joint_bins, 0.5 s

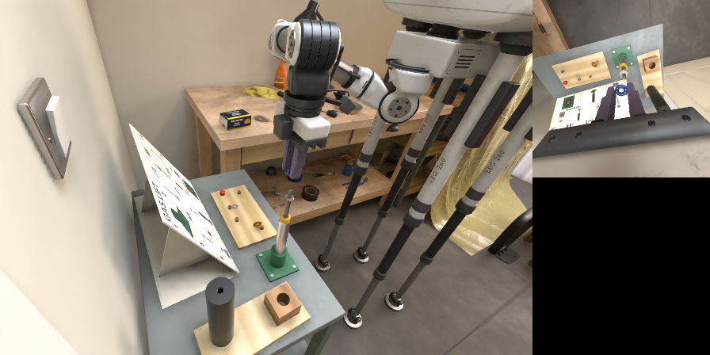R joints 31 108 -78 106 -69 96 -110, 656 199 314, 0 0 -100, -14 99 0, 21. Torso joints 628. Camera 860 576 593, -30 -75 -59, -95 31 9

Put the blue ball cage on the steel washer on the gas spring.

124 127 125 128 126 126 130 1 128
